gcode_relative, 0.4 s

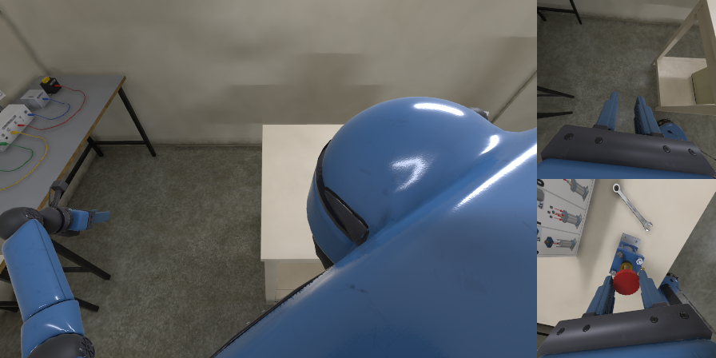R 35 -799 230, 0 0 -100, -95 30 0, 43. L 722 9 207, 31 -48 -82, -84 -54 0, 30. Base. Head -48 52. Camera 81 -56 876, 41 -46 -79, -74 -67 0

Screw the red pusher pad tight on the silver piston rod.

T1 G91 G1 X-0.1 Y0.3 Z-4.2 A0.1 B0.1 C-24.8 S32.7
